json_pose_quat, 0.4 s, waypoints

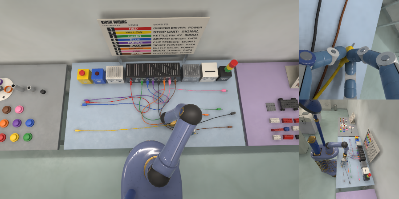R 285 -252 35, -29 -75 -59, -91 4 40, 6, tips 0 -13 144, 5 2 141, -10 9 145. Base. Camera 189 39 1264, 26 0 -97, -3 -100 0
{"arm": {"position": [0.285, -0.252, 0.035], "rotation": [0.428, 0.676, -0.580, 0.152], "gripper": 0.006, "thumb": [0.000, -0.013, 0.144], "index": [0.005, 0.002, 0.141], "middle": [-0.010, 0.009, 0.145]}, "base": [0.000, 0.000, 0.000]}

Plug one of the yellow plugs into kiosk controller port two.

{"arm": {"position": [0.286, -0.250, 0.047], "rotation": [0.427, 0.683, -0.571, 0.157], "gripper": 0.000, "thumb": [0.000, -0.004, 0.140], "index": [-0.001, -0.001, 0.138], "middle": [0.002, -0.001, 0.138]}}
